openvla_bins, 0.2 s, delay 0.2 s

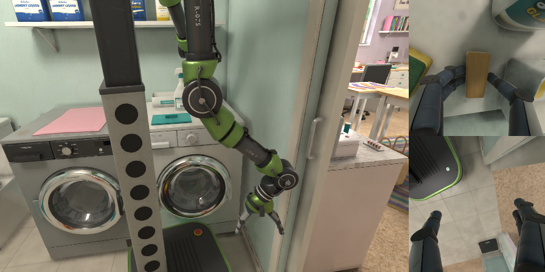R 191 326 763, 9 91 40, 100 -8 -5, 126, tips 0 -75 146, 12 74 147, -12 74 147. L -81 -250 1550, -12 91 39, -99 -9 -10, 34, tips 0 25 145, 12 -26 147, -12 -26 147. Base. Camera 1282, -2 -91 -41

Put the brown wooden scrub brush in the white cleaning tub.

128 128 128 128 128 128 255 128 128 128 128 128 128 128 128 128 128 124 126 128 128 128 38 128 128 128 128 128 128 128 128 128 128 128 128
